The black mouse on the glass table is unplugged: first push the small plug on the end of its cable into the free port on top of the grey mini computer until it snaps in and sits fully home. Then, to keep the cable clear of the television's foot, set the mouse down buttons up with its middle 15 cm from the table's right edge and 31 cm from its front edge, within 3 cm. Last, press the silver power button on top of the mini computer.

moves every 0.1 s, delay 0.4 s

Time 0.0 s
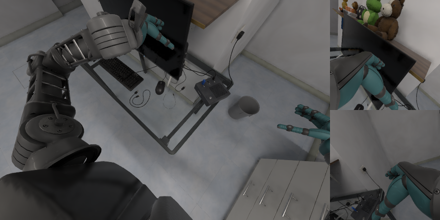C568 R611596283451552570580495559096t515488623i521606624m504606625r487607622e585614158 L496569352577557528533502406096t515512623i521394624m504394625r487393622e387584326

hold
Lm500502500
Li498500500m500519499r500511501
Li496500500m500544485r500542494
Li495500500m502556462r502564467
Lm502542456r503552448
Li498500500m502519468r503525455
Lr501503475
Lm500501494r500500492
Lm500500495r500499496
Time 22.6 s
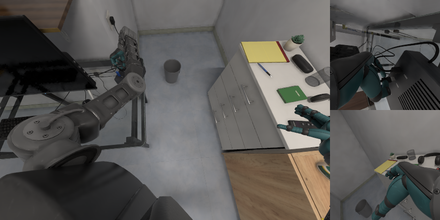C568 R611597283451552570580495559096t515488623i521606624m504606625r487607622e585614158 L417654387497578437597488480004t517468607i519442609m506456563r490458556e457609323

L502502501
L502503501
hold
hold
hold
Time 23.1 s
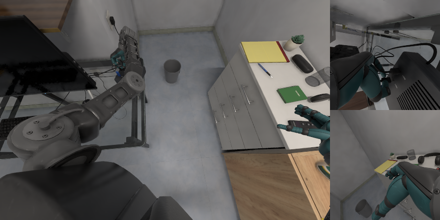C568 R611597283451552570580495559096t515488623i521606624m504606625r487607622e585614158 L417654389497578437597488480004t517468607i519442609m506456563r490458556e457608324

Lt502486492i502514491m500500501
Lt503481489i503519488
L502502499500500502500i503519487m500499500r500499500
L503503499501500504500
L503504499501500504500t503480488
L503505499501500504500
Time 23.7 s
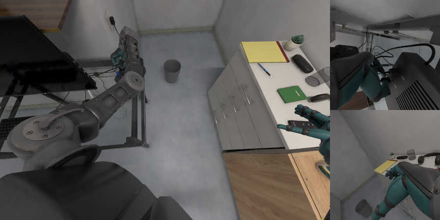C568 R611597283451552570580495559096t515488623i521606624m504606625r487607622e585614158 L417655389497578437597488480004t517467607i519442609m506456563r490458556e456608324

L502507499501500503500
L502508498
L502509498
L502509498
L502509498
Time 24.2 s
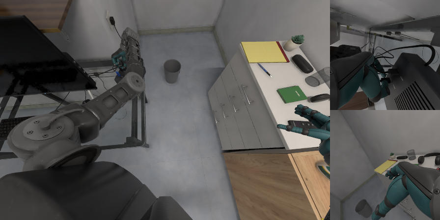C568 R611597283451552570580495559096t515488623i521606624m504606625r487607622e585614158 L418655389493579439598494480004t515467607i519442609m506455563r490457556e457609323

L502510498
L501510497
hold
hold
L501507496
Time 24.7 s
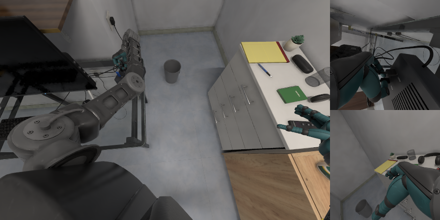C568 R611597283451552570580495559096t515488623i521606624m504606625r487607622e585614158 L418656390492579439598495480004t514467607i518442609m506455563r490457556e456609323

L502506496
L502504496
L502502496
L501501497
L501500497
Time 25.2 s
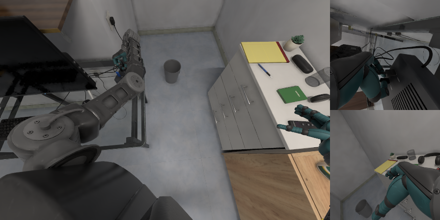C568 R611597283451552570580495559096t515488623i521606624m504606625r487607622e585614158 L418657390492579439598495480004t514467607i518442609m506455563r490457556e456609323

L501499498
hold
hold
L500501499
hold
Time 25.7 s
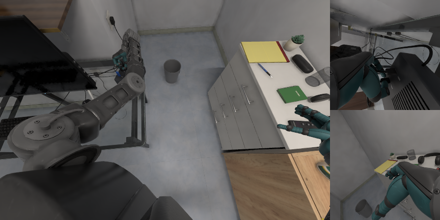C568 R611597283451552570580495559096t515488623i521606624m504606625r487607622e585614158 L418656389492579439598495480004t515468608i519443609m506455563r490457556e457609323

L500503500
L499503500t504480488
Lt504486491i502512492m500501502r500501502
L500503499t503498497i499498497m500502507r500501505
Lt502505497i498489499m500501507r500503509
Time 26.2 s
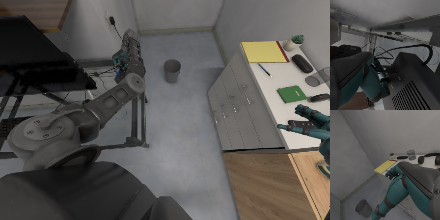C568 R611597283451552570580495559096t515488623i521606624m504606625r487607622e585614158 L418656389492579439598495480004t515468608i519443609m506455563r490457556e457609323

Lt502507498i498487499m500501506
Lt501510501i498487501m500500502r500501506
Lt501506501i500495500m500500504r500500504
Li500499500
Li500502500
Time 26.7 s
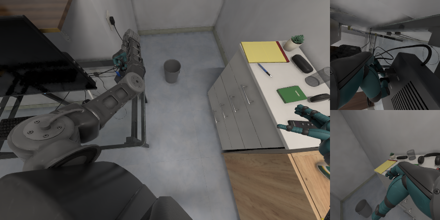C568 R611597283451552570580495559096t515488623i521606624m504606625r487607622e585614158 L418657389492579439598495480005t516468606i518440607m506456569r490458561e456609323

Lt500499500
hold
hold
L500494501
L500487504r500500499
